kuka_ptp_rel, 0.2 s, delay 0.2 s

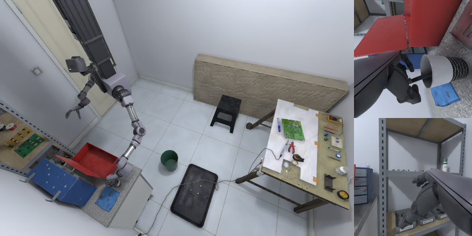R joints -25 59 131 156 26 -68, 459 -282 195, 67 47 -58, 74 -35 58, 96, tips 15 -12 123, 26 105 124, 5 106 125, -16 106 122, -40 102 103. L joints 18 47 67 95 -44 -117, 609 573 107, 75 27 -61, -44 89 -14, 21, tips 15 -21 109, 23 -71 110, 5 -43 74, -11 -40 66, -27 -38 59. Torso joints 491. Base. Camera 420 1265 1419, -42 -44 -80, -65 75 -7

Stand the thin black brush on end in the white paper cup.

R: PTP_REL {A1 -0.01, A2 -0.10, A3 0.01, A4 0.05, A5 -0.02, A6 -0.13}
L: PTP_REL {A1 -5.54, A2 5.08, A3 8.30, A4 -1.90, A5 0.52, A6 11.54}
L: GRIP(21.5)
